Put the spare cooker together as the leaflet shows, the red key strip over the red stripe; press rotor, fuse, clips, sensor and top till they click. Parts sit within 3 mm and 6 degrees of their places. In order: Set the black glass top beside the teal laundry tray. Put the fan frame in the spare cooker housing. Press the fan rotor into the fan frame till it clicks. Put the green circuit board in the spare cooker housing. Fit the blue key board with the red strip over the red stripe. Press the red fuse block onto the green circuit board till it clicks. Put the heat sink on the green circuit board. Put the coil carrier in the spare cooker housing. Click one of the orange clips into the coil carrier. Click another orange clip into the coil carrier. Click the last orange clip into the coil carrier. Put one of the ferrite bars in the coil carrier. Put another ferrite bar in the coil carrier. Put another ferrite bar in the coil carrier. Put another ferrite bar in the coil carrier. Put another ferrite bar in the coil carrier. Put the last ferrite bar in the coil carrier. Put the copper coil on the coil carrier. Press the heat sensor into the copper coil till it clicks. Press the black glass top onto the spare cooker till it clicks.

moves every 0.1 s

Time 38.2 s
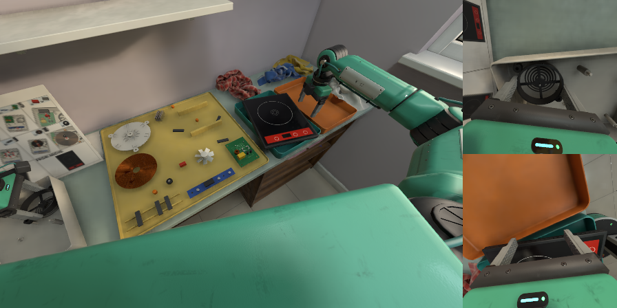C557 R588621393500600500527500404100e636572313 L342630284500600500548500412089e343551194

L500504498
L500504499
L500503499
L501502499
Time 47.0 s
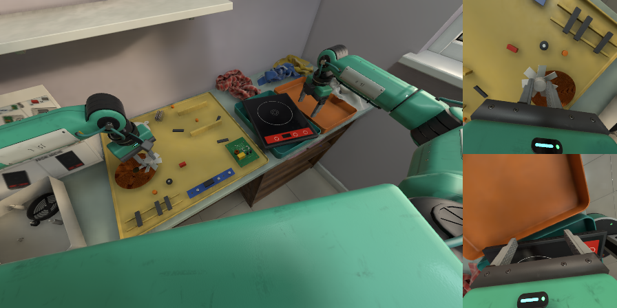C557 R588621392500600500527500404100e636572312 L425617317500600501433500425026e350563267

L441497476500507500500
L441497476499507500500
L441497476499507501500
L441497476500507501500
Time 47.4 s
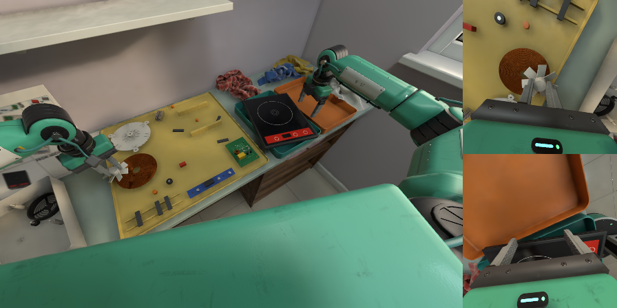C557 R588621393500600500527500404100e636572312 L403616308500600500427500432026e341559239

L441497476500507500500
L441497476500508500500
L441496476500508501500
L440496476500507501500
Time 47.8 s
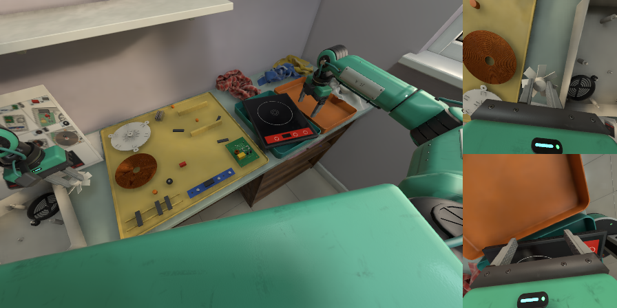C557 R588621393500600500527500404100e636572312 L374615296500600500419500442026e340556212

L441496476500507500500
L445497477500507500500
L450499479500506501500
L458504483500504501500e504499482
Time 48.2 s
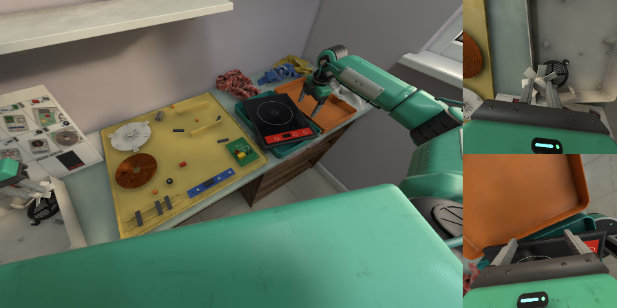C557 R588621393500600500527500404100e636572313 L350615287501600500413501450026e343552195

L467510487e503501488
L479518492e501501496
L490524495
L497524498
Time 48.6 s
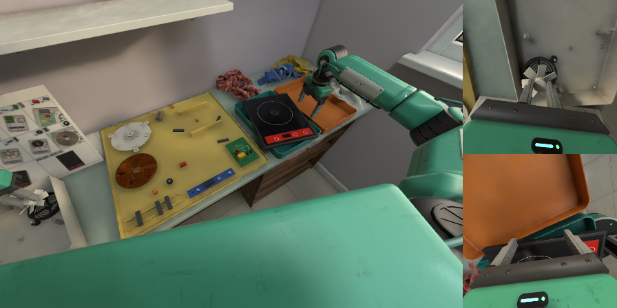C557 R588621393500600500527500404100e636572313 L342624284500600500413500451026e344552192

L501520499
L501512499
L500506499
L500503499
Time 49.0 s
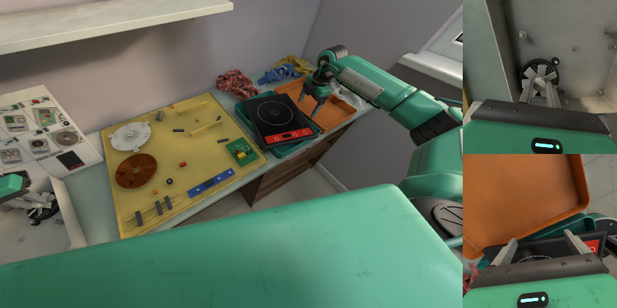C557 R588621393500600500527500404100e636572313 L342629284500600500413500451026e344552193

L501502499
hold
hold
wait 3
L502499500
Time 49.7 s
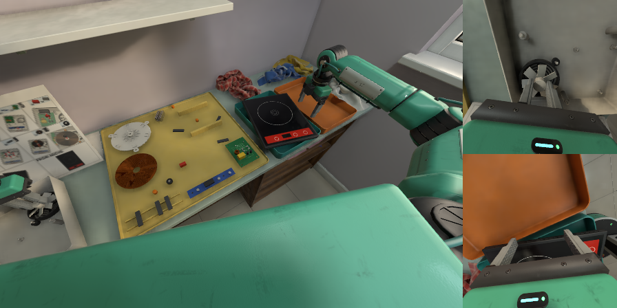C557 R588621393500600500527500404100e636572313 L342629284500600500413500451026e344552193

hold
hold
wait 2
L500500499
L500502499
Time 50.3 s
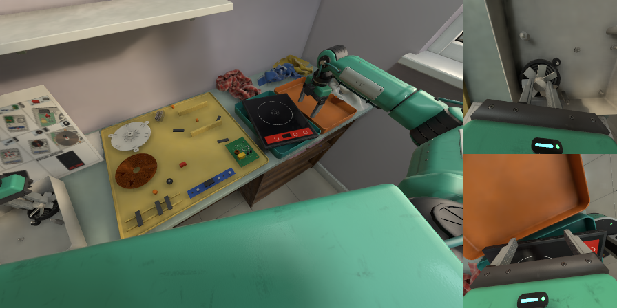C557 R588621393500600500527500404100e636572313 L343630284500600500413500450026e344552193

L500503499
L500503499
L501502499
L501502499
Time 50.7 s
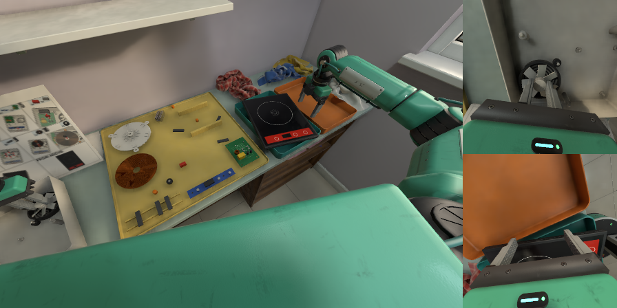C557 R588621393500600500527500404100e636572313 L343631284500600500413500450026e344552194

L500503499
L500503499
L500503499
L501502499
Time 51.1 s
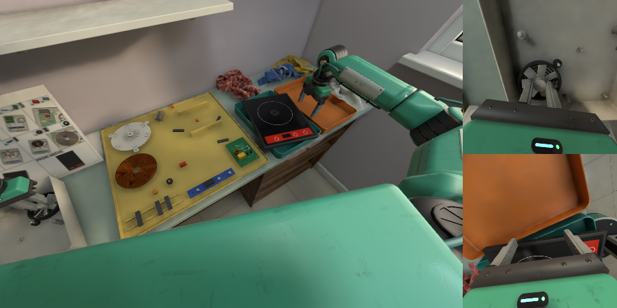C557 R588621393500600500527500404100e636572313 L342633284500600500413500450026e343552194

L501502499
L500502499
L500503499
L500504499
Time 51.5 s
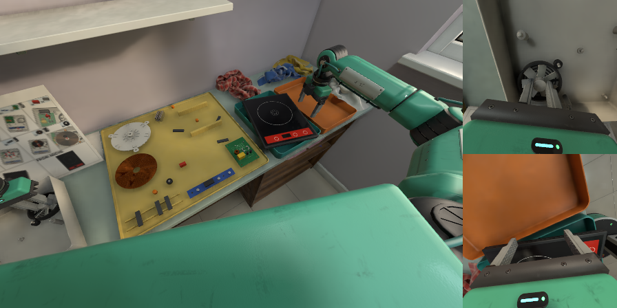C557 R588621393500600500527500404100e635572313 L342633284500600500413500450026e343552194

L500505499
L500506499
hold
L499500499
hold
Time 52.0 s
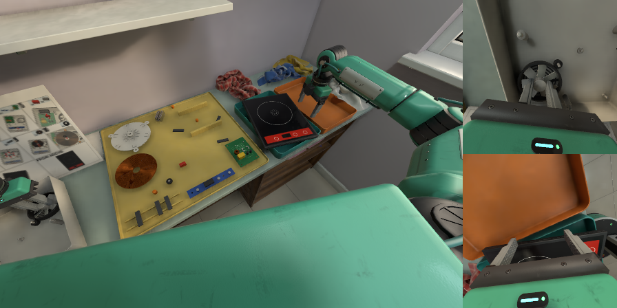C557 R588621393500600500527500404100e635572313 L342633284500600500413500451026e343552195

hold
hold
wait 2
L500500500500500500515
L500500500500500500508
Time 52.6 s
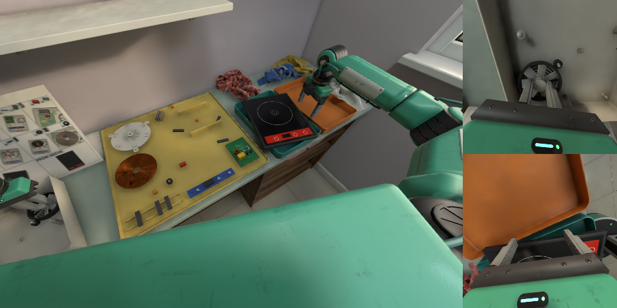C557 R588621393500600500527500404100e636572313 L342633284500600500413500451034e343552194

hold
L500499499
L500498499
L500492499
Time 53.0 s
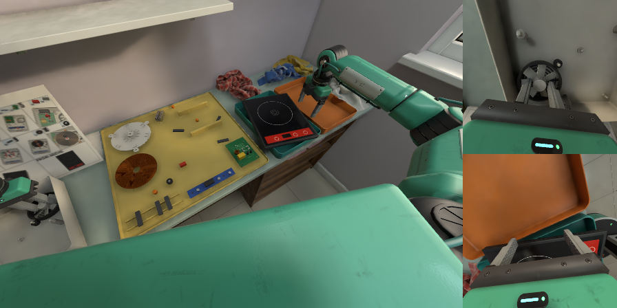C557 R588621393500600500527500404100e636572313 L342634284500600500413500451034e343552194

L500483499
L501474500
L503468500
L512471502
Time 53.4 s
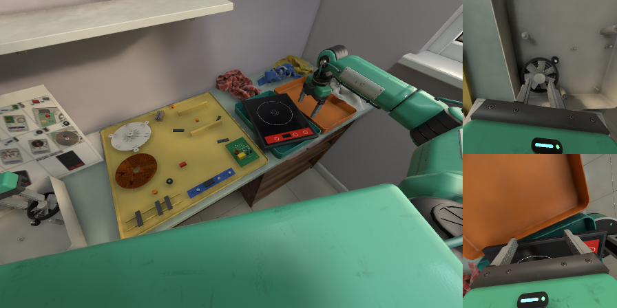C557 R588621393500600500527500404100e636572313 L342625284500600500413500451034e344552192

L523478506500499500494
L539487511500494500500
L552494514500488500500
L559499516500484500500
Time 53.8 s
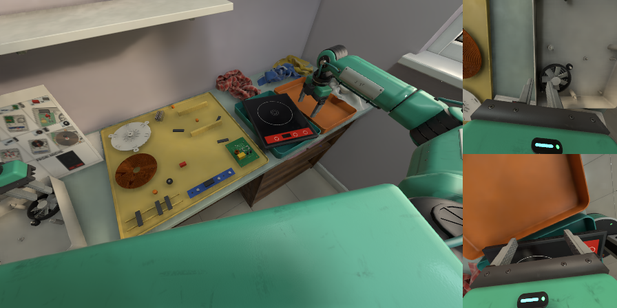C557 R588621393500600500527500404100e636572313 L355617288500600500416500445028e343553197

L561501517500482500500
L561501517500481500500
L561501517500482499500
L561502517500482499500e497509556
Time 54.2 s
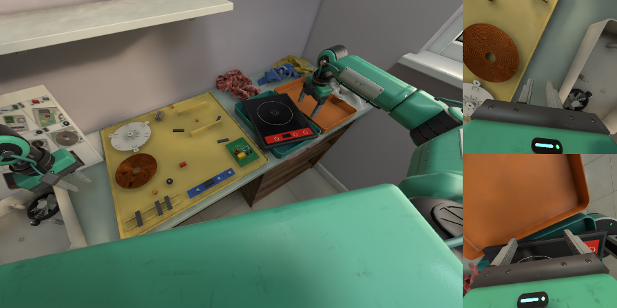C557 R588621393500600500527500404100e636572313 L385618297500600500437500423028e339557216

L561502517500481500500
L561501518501481500500
L562502517500482499500
L562502517500482499500e517511570
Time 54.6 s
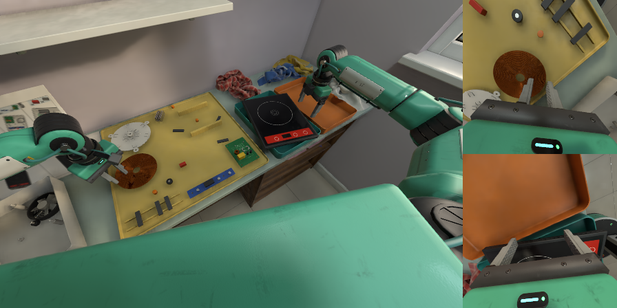C557 R588621393500600500527500404100e636572312 L411619305499600500460499408028e342562243

L561502517501481500500e523510570
L561502516501481500500e530511569
L561502516500482499500e535513565
L561501516500482499500e540511562
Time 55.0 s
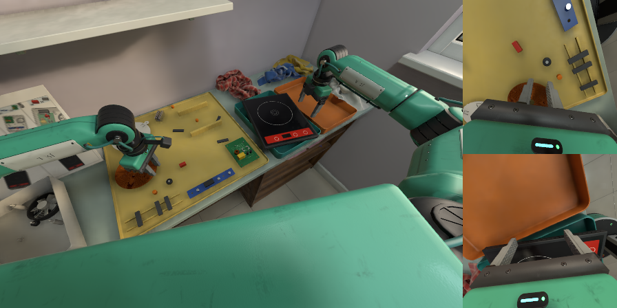C557 R588621392500600500527500404100e636572312 L438620312499600500487500401028e354566273

L559502516500481500500
L559502516501481500500
L560502516501482499500
L560501516501482499500
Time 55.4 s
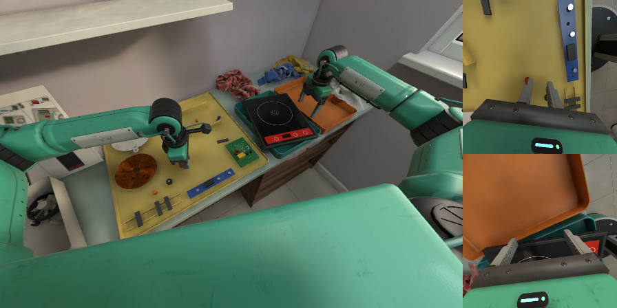C557 R588621392500600500527500404100e636572312 L461621319499600500512500401028e375571297

L560501517500481500500
L560501517500481500500
L560502517501482499500
L555502515501485499500
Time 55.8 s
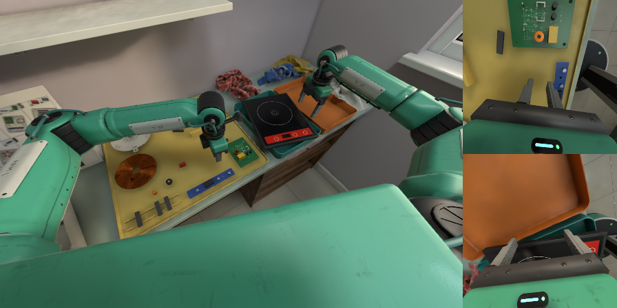C557 R588621392500600500527500404100e635572312 L487622326499600499539499408028e400574312

L548503513501488499500
L538505511501493499500
L530508509
L517510505
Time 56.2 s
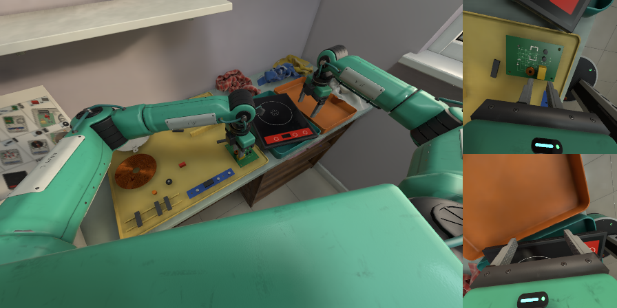C557 R588621392500600500527500404100e635572312 L509625333500600499552499415028e417576317

L507510502
L501505500
L499501499
hold
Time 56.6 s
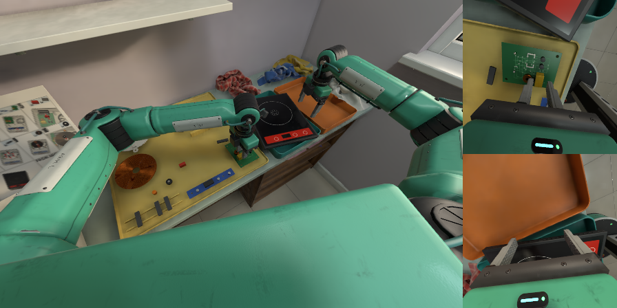C557 R588621392500600500527500404100e635572312 L511628333500600500552500414028e419577317

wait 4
L498499499
hold
hold
hold
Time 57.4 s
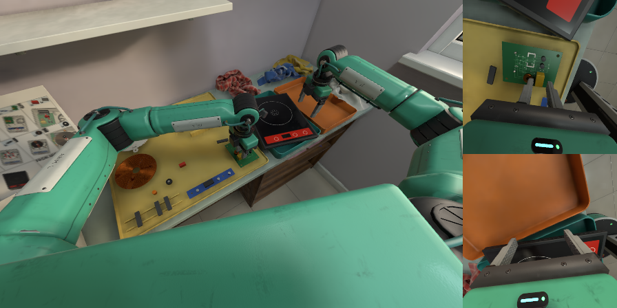C557 R588621392500600500527500404100e635572312 L511628333500600500552500414028e419577317

L499502499500499500500
L499506500
L499509500
L499509499
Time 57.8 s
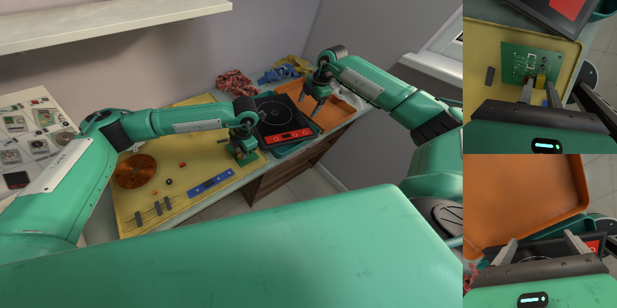C557 R588621392500600500527500404100e635572312 L510631334500600500552500415028e419579317

L499507498
L499504498
hold
hold
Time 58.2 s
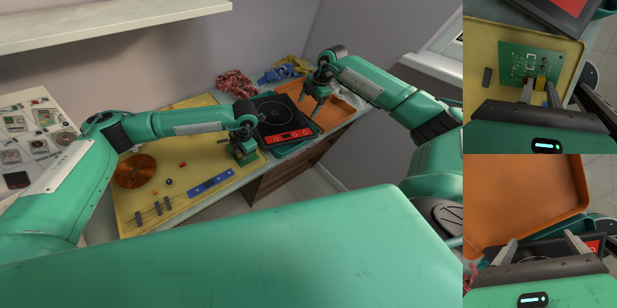C557 R588621392500600500527500404100e635572312 L510633333500600500552500415028e419580317

L500499499500500500472
hold
hold
L499499499
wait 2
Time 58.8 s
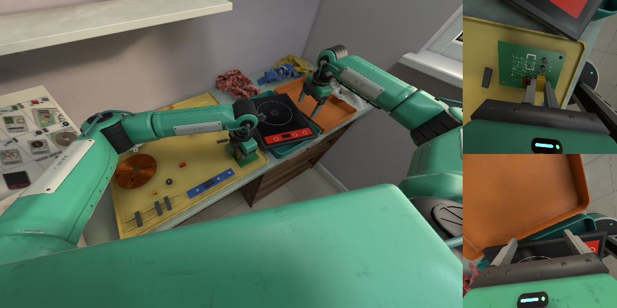C557 R588621392500600500527500404100e635572312 L510633334500600499552500415017e419580317

L499490499
L499481499
L496475498
L491474496
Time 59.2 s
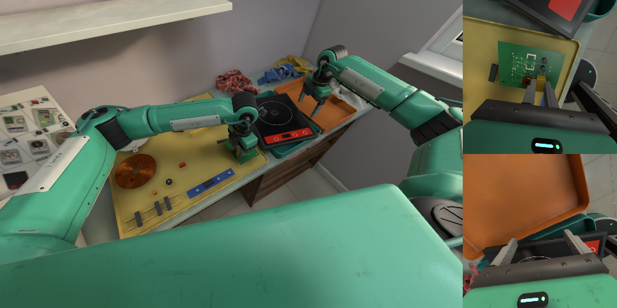C557 R588621392500600500527500404100e635572312 L509625333500600499553500415017e418576317

L475477491
L459484485500499500500
L446490481500498500500
L439495479
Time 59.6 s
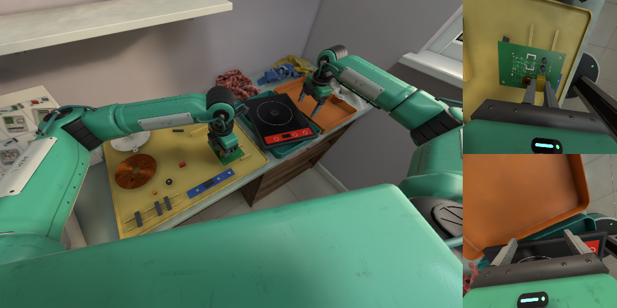C557 R588621392500600500527500404100e635572312 L491619327500600500554500416017e403573313

L437497478500498501500
L437498477
L437498476499498500500
L438498477499497500500
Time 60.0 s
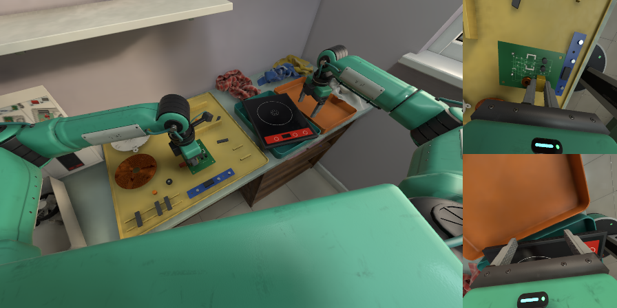C557 R588621392500600500527500404100e635572312 L464618317500600500556500417017e377572298

L438497476
L438498475500498501500
L438498475500498500500
L438497476500498500500e458487433
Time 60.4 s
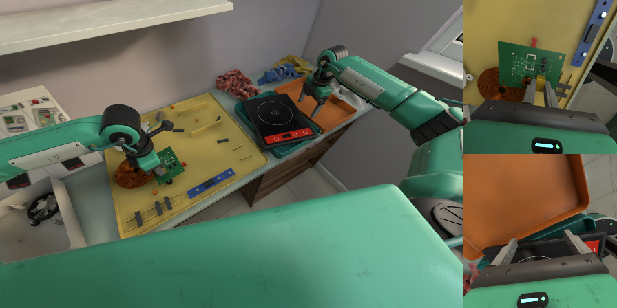C557 R588621392500600500527500404100e636572312 L441617309500600500559500419017e355570274

L438497475499498500500e464485429
L439497474499498500500e470484425
L439498473500498501500
L440498473500498501500
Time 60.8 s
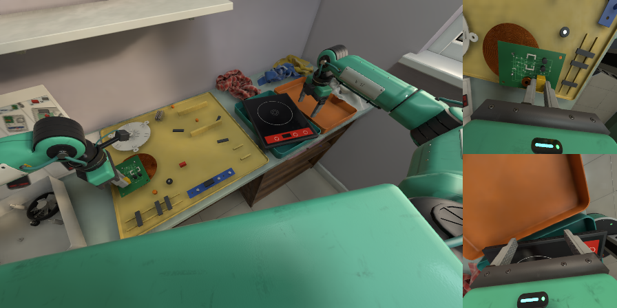C557 R588621393500600500527500404100e636572312 L411616296500600500561500421017e341562240

L440497473500498500500
L440497473500497500500
L440497473
L441497473500498501500
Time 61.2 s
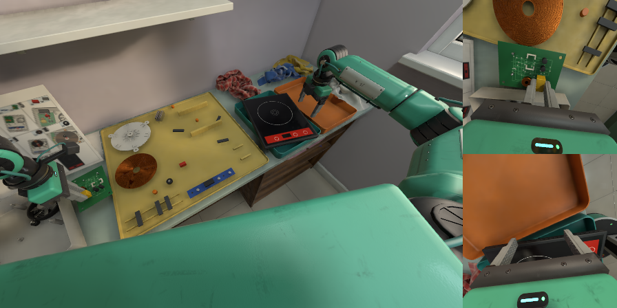C557 R588621393500600500527500404100e636572313 L385615285500600500564500423017e340555207

L441497473500498501500
L441496473500498501500e515487450
L441497472500498500500e516491456
L441498471500498500500
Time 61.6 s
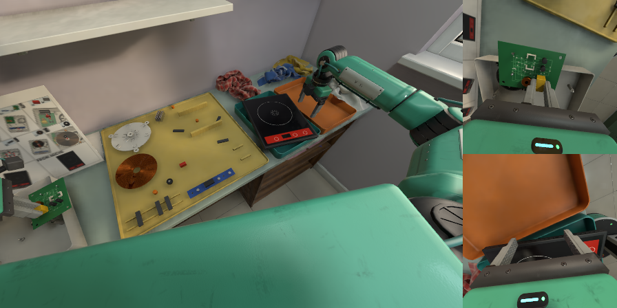C557 R588621393500600500527500404100e636572313 L363615275500600500566500425017e347549183

L441498470500497501500
L442497471
L444497472500498501500
L449500473500498500500e508499487
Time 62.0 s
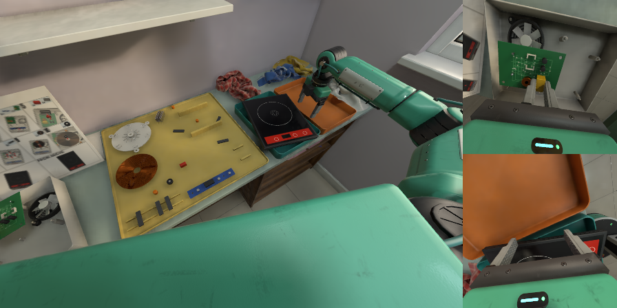C557 R588622393500600500527500404100e636572313 L334615261500600500569500427017e354545172

L458505477
L467511483
L481520490
L492526495
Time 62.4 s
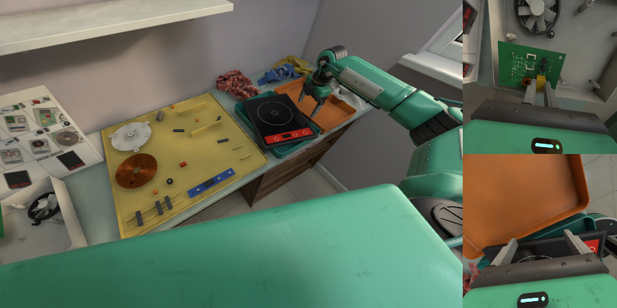C557 R588621393500600500527500404100e636572313 L322620255501600500569499428017e355545170

L498525498500500501500
L500520499
L501512500
L501506500
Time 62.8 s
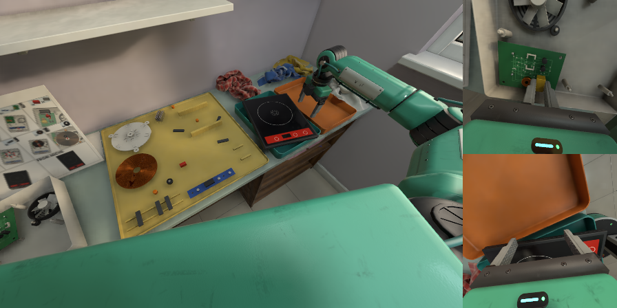C557 R588621393500600500527500404100e636572313 L322629254500600499569500428017e354544172

L501502499
L501501499
Le500505499
hold
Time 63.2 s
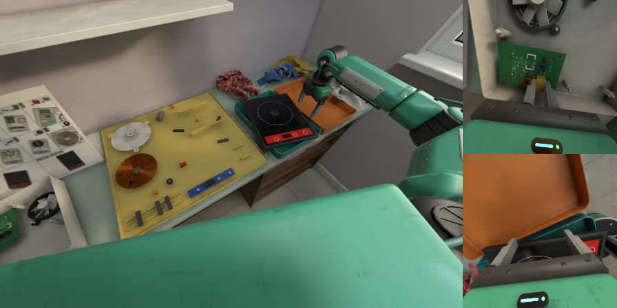C557 R588621393500600500527500404100e636572313 L322630254500600500569500428017e353545172

hold
L501499499
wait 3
L502499499
hold
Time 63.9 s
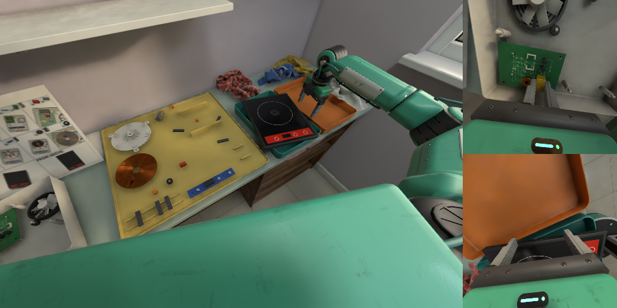C557 R588621393500600500527500404100e636572313 L322630254500600500569500428017e354545172

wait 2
L501499500
L500500500
L500501499
L501502499
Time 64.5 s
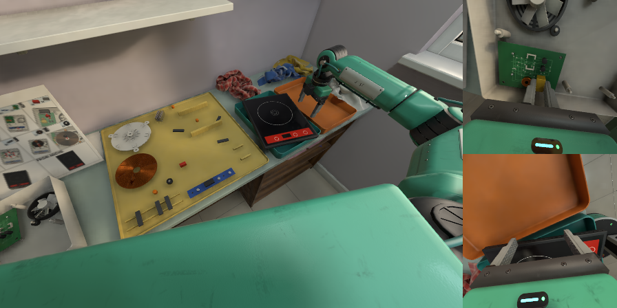C557 R588621393500600500527500404100e636572313 L322631254500600499569500428017e353545172

L501502499
L501502500
L501502499
L501502499
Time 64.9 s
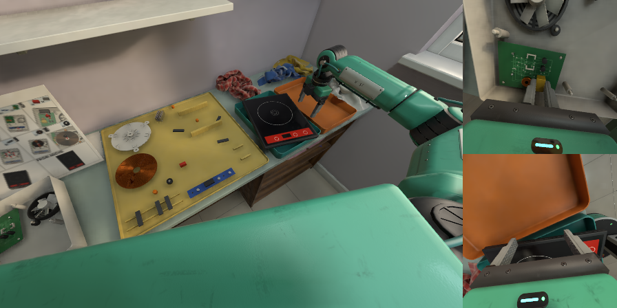C557 R588621393500600500527500404100e636572313 L322632254500600499569500428017e353545172

L501502499
L500502500
hold
hold
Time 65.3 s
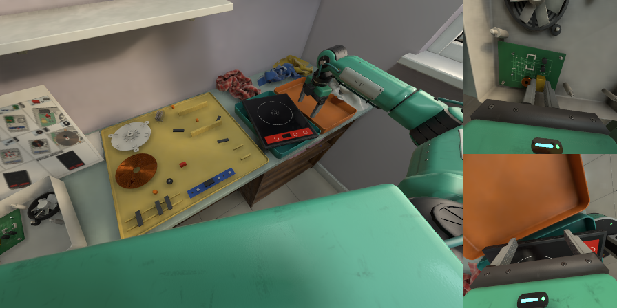C557 R588621393500600500527500404100e636572313 L322633254500600499569500428017e353546173

L501500499
hold
hold
L500499499
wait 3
L501499500500500500514
L501499500500500500507
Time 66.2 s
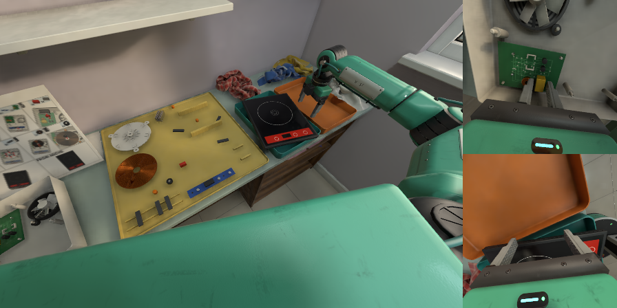C557 R588621393500600500527500404100e636572313 L322633254500600499569500428027e353545173

hold
L501493499
L501485499
L501476499
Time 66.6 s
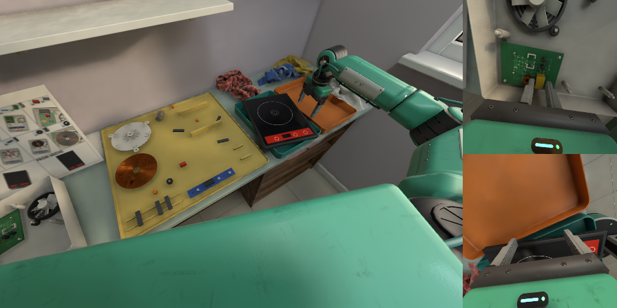C557 R588621393500600500527500404100e636572313 L322630254500600499569499428024e354545172

L502469500500499500504
L510471506
L522478513500500500500e498503503
L536487523500502500500e494505509
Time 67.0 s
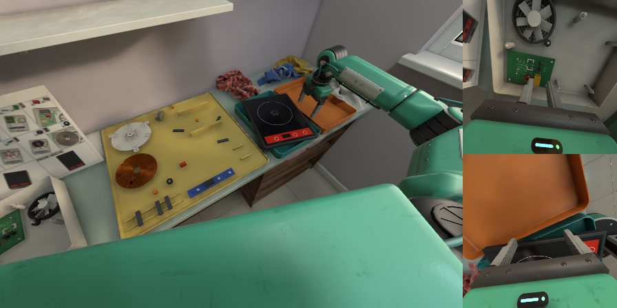C557 R588621393500600500527500404100e636572313 L329618259500600499569500428028e354545171

L548495530500503500500e490505516
L555499533500503500500e487506523
L557500534500503500500e484508530
L558501532500503500500e483510535
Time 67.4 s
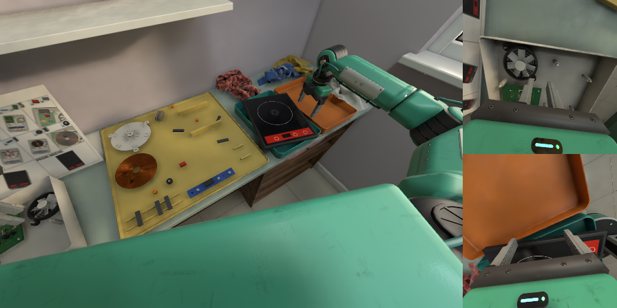C557 R588621393500600500527500404100e636573313 L352618273499600499566500425028e349548180

L558502530501503500500e484511539
L559503528501503499500
L560502527500503499500
L561502525
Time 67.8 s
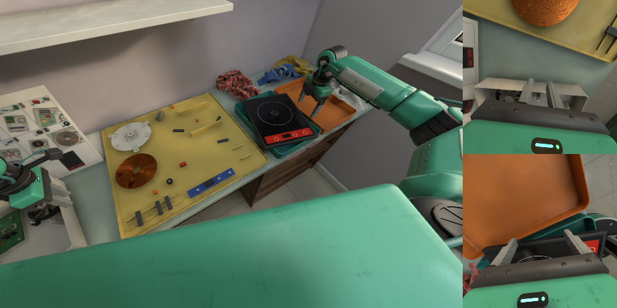C557 R588621393500600500527500404100e636572313 L375619285499600499563500422028e342553199

L560502523500503500500
L562502521
L562501519501503499500
L562501517501503499500e506517571
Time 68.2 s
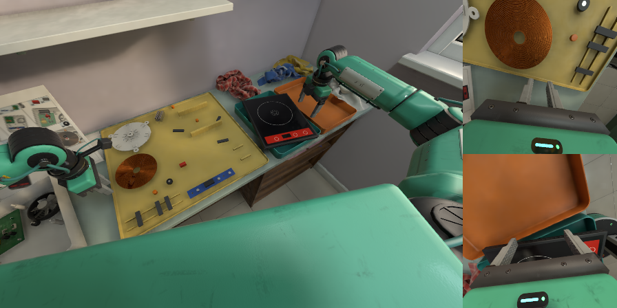C557 R588621393500600500527500404100e636572312 L405620295500600500559500420028e339560225

L564502515500503500500e511517576
L564502514500503500500e519517578
L565502512500503499500e527517577
L564502509500503499500e533517573
